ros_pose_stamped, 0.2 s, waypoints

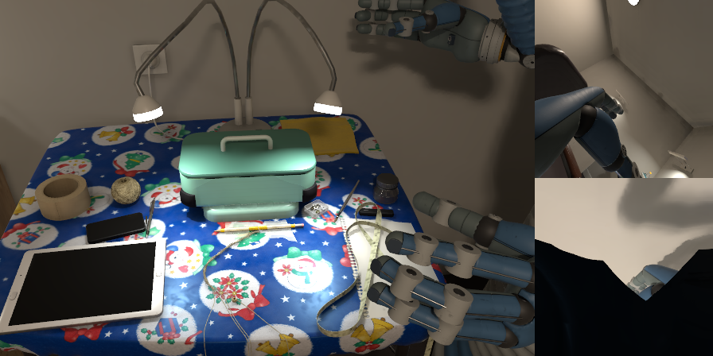R 510 -273 346, 100 3 4, 3 -100 -5, 154, tips 26 -17 196, 37 167 199, 7 168 200, -22 168 194. L 632 335 295, 81 -56 16, -50 -81 -31, 154, tips 26 17 196, 37 -167 199, 7 -168 200, -22 -169 194. Camera 842 759 674, -7 -82 -57, -100 9 -1
right_pose: {position: {x: 0.5097, y: -0.2733, z: 0.3460}, orientation: {x: -0.694, y: 0.006, z: -0.720, w: 0.028}}
right_gripper: {position: 0.1536}
right_thumb: {thumb_x: 0.0263, thumb_y: -0.0172, thumb_z: 0.1964}
right_index: {index_x: 0.0371, index_y: 0.1670, index_z: 0.1985}
right_middle: {middle_x: 0.0070, middle_y: 0.1678, middle_z: 0.1996}
right_ring: {ring_x: -0.0221, ring_y: 0.1684, ring_z: 0.1937}
left_pose: {position: {x: 0.6320, y: 0.3348, z: 0.2945}, orientation: {x: 0.580, y: -0.290, z: 0.754, w: 0.107}}
left_gripper: {position: 0.1536}
left_thumb: {thumb_x: 0.0264, thumb_y: 0.0173, thumb_z: 0.1964}
left_index: {index_x: 0.0371, index_y: -0.1670, index_z: 0.1985}
left_middle: {middle_x: 0.0070, middle_y: -0.1676, middle_z: 0.1996}
left_ring: {ring_x: -0.0221, ring_y: -0.1686, ring_z: 0.1936}

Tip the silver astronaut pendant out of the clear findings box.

left_index: {index_x: 0.0361, index_y: -0.1670, index_z: 0.1985}
left_middle: {middle_x: 0.0070, middle_y: -0.1646, middle_z: 0.1996}
